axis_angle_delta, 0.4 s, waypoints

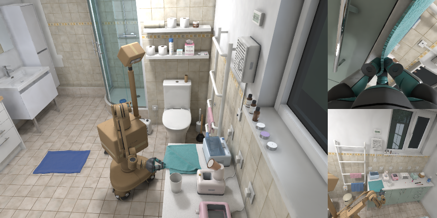R 679 -59 6, 70 70 -9, 6 6 100, 2, tips 0 -11 120, 10 6 120, -10 6 120. Camera 1516 -714 1164, -65 54 -54, 65 76 -4

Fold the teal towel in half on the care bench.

position: 0.1 2.0 3.3; rotation: -0.85 0.53 0.06 9.0; gripper: 1.3; thumb: 0.0 2.4 -2.0; index: -2.5 -1.5 -2.6; middle: 2.5 -1.4 -2.6
